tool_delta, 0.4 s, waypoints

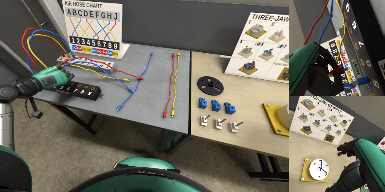R 519 51 127, 0 100 1, 58 -1 82, 96, tips 15 -12 123, 21 106 124, 4 106 125, -13 107 122, -28 104 102. L -385 372 385, -30 47 83, -94 0 -34, 2, tips 17 -33 107, 18 -56 109, 6 -45 63, -10 -43 56, -22 -42 51. Base. Head 5 48. Camera 473, -1 82 57, 100 1 0

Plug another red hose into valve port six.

R499500500 L504498507501499500498t501486490i504519486m500500498r500500500l500500500 B500500500 E500500
